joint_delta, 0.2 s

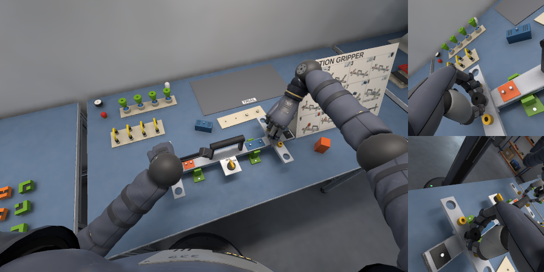R joints 58 24 -55 50 85 -108 -125, 538 -216 105, 0 0 -100, -84 54 0, 19, tips 16 30 124, 23 64 125, 6 64 125, -10 40 61, -21 40 55. L joints -1 17 -39 130 -23 -104 61, 377 141 105, 0 0 -100, -88 -47 0, 17, tips 14 -30 124, 25 -63 125, 6 -62 125, -10 -41 61, -21 -40 56. Torso joints 810. Base. Head 6 57. Camera 121 6 688, 54 6 -84, 10 -99 0

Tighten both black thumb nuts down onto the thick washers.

R473527534545515540593485t501530488i498487496m500486494r500500498l500501499 L501552501520569553455486t505471489i497515495m500515494r500500497l500500498 T501 E500500
